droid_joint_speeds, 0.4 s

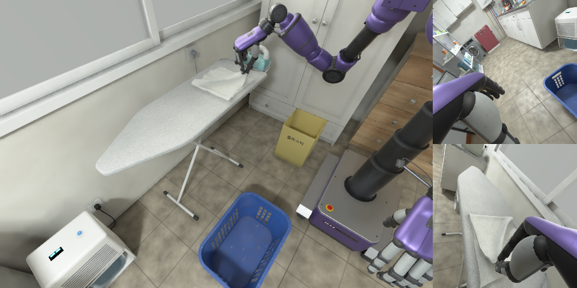R joints -16 11 81 123 36 -92 -15, 185 -932 947, 2 -3 -100, 70 -71 3, 0, tips 25 58 218, 31 82 218, 11 78 109, -18 75 98, -39 74 89. L joints 20 5 -49 100 -10 -85 49, 662 -4 791, 0 0 -100, -100 0 0, 168, tips 26 18 216, 37 -182 218, 7 -183 219, -22 -184 213, -49 -181 180. Torso joints 603. Camera 1195 -331 1591, -51 -42 -75, -62 78 -1

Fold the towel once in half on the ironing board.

[-0.03, -0.21, -0.01, 0.13, -0.09, 0.07, 0.05, 1.00, 0.000, 0.000, 0.000, 0.000, 0.000, 0.000, 0.000, 0.000, 0.000, 0.000, 0.000, 0.000, 0.000, 0.000, 0.000, 0.00, 0.00, 0.00, 0.00, 0.00, 0.00, 0.00, 0.00, 0.000, 0.000, 0.000, 0.000, 0.000, 0.000, 0.000, 0.000, 0.000, 0.000, 0.000, 0.000, 0.000, 0.000, 0.000, 0.000]
